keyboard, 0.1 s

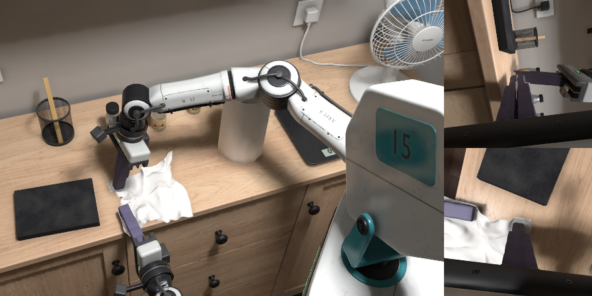R -155 1107 815, -18 98 -11, -49 1 87, 0. L -130 1099 728, -45 5 89, -3 -100 4, 2. Camera 1962, 7 76 65, 100 -9 0

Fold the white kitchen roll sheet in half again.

R> a1 w4 L> x2
